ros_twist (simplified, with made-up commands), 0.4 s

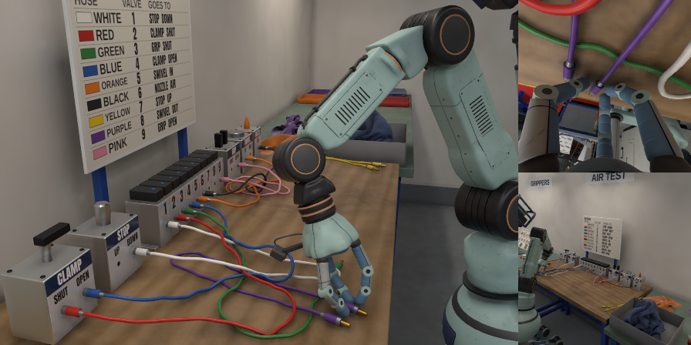R 233 299 16, -41 11 -91, -33 -94 3, 20, tips 0 -33 146, 8 5 146, -9 6 147. Base. Camera 181 1003 461, 28 -91 -30, -96 -29 -1

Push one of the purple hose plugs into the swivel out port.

twist: {linear: {x: 0.001, y: 0.000, z: -0.006}, angular: {x: 0.00, y: 0.00, z: 0.00}}
gripper: {position: 0.008}
thumb: {thumb_x: 0.000, thumb_y: 0.041, thumb_z: 0.000}
index: {index_x: -0.008, index_y: -0.003, index_z: -0.002}
middle: {middle_x: 0.000, middle_y: 0.000, middle_z: 0.000}
cmd_vel: {linear: {x: 0.000, y: 0.000}, angular: {z: 0.000}}
